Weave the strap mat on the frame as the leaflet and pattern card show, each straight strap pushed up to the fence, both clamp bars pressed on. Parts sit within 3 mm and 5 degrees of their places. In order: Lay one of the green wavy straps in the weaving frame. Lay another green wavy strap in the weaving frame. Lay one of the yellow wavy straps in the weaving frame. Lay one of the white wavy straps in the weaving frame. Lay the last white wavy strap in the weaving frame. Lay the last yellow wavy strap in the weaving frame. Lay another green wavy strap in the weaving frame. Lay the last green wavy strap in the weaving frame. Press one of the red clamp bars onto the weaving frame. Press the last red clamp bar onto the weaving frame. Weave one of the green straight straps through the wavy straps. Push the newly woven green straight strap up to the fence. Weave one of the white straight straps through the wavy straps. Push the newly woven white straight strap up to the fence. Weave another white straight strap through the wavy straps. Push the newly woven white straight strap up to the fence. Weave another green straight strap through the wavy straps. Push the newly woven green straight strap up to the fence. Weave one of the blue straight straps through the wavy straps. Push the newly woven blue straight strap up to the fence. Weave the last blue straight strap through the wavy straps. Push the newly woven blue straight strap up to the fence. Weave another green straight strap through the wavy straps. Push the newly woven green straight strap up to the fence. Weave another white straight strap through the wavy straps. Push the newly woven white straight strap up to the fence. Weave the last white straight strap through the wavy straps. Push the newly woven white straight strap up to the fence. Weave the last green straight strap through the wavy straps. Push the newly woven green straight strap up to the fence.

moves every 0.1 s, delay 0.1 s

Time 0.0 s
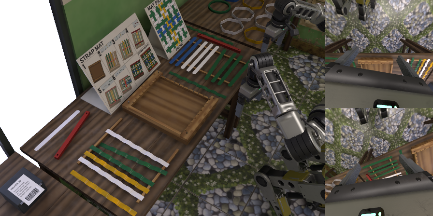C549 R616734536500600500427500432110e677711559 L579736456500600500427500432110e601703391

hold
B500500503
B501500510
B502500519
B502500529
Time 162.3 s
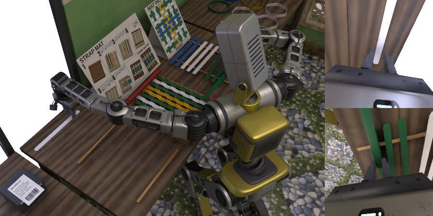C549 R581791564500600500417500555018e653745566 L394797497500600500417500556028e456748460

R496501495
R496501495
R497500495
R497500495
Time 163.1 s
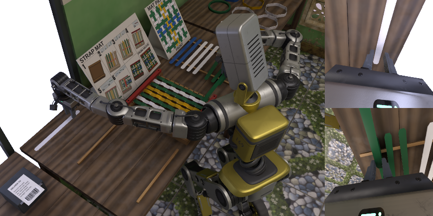C549 R578791559500600500417500555018e650745567 L394797497500600500417500556028e456748460

R497500495
R497500496
R497499496
R496499495
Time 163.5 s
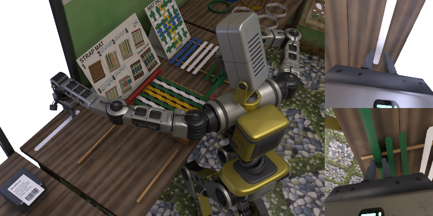C549 R577791558500600500417500555018e648744567 L394798497500600500417500556028e456747460

R496500495
R496500496
R497500496
R497499495
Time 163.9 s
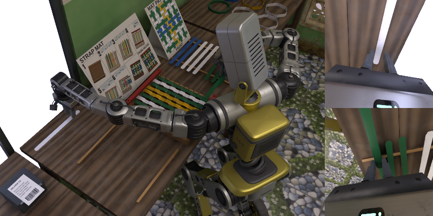C549 R576791555500600500417500555018e646744568 L394797497500600500417500556028e456747460

R497499495
R497500495
R497500495
R497500495
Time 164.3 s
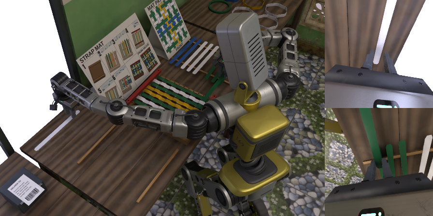C549 R574791553500600500417500555018e644744568 L394797497500600500417500556028e456747460

R497500495
R497500495
R497500494
R497500494
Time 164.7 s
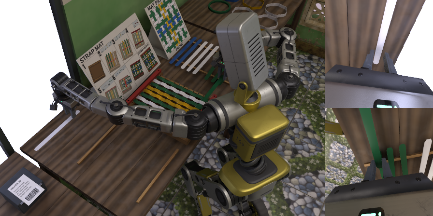C549 R573791551500600500417500555018e642744569 L394797497500600500417500556028e456747460

R497500495
R497500496
R497500495
R497500495
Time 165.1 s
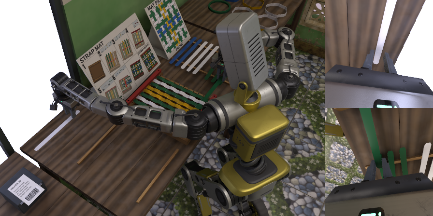C549 R572791549500600500417500555018e640744569 L394797497500600500417500556028e456747460

R497500495
R497500495
hold
hold
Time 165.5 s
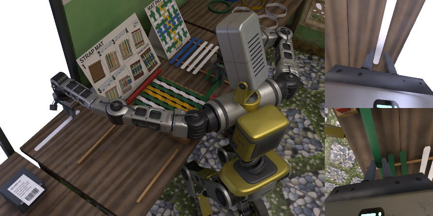C549 R570791547500600500417500556018e638743569 L394797497500600500417500556028e456747460

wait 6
R500501499
R498501497
R496500496
R496500495
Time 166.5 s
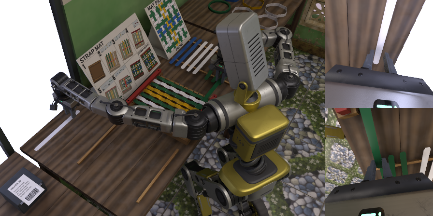C549 R570791546500600500417500556018e638744570 L394797497500600500417500556028e456747460

R496500496
R496500496
R496500496
R496500495
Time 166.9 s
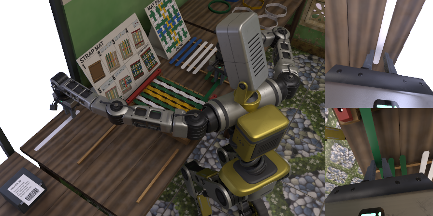C549 R568791544500600500417500555018e635743570 L394797497500600500417500556028e456747460

R497500495
R497500495
R497500495
R496500495
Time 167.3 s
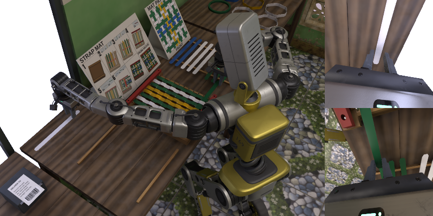C549 R567791542500600500417500555018e633743570 L394797497500600500417500556028e456747460

R496500496
R496500496
R497500495
R497500495
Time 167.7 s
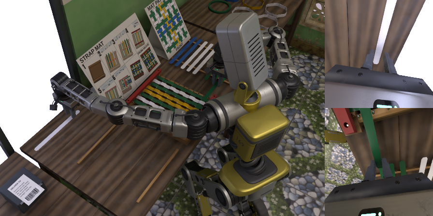C549 R565791540500600500417500555018e630743570 L394797497500600500417500556028e456747460

R497500495
R496500495
R496500495
R496500496
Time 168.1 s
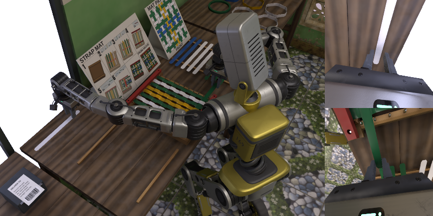C549 R564791538500600500417500555018e628743570 L394797497500600500417500556028e456747460

R497500496
R497500495e495496499
R497500495
R497500495
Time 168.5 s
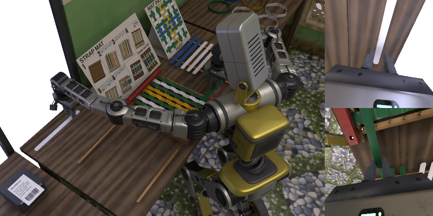C549 R562791536500600500417500555018e625742570 L394797497500600500417500556028e456748460

R497500495
R496500495
R496500496
R497500496
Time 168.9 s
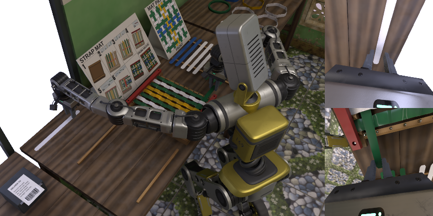C549 R561791534500600500417500555018e623742570 L394797497500600500417500556028e456748460

R497500495
R497500495
R497500496
R498500496
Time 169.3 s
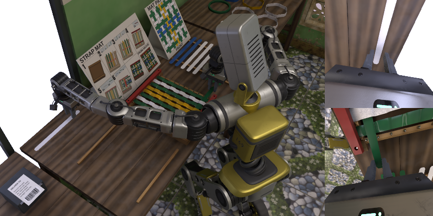C549 R559791532500600500417500555018e620742570 L394797497500600500417500556028e456748460

R497500496
R497500495
R497500495
R497500495
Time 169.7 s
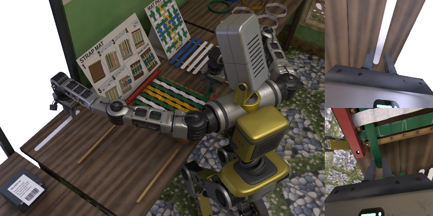C549 R558791530500600500417500555018e618741569 L394797497500600500417500556028e456748460

R496500496
R496500496
R496500496
R496500495
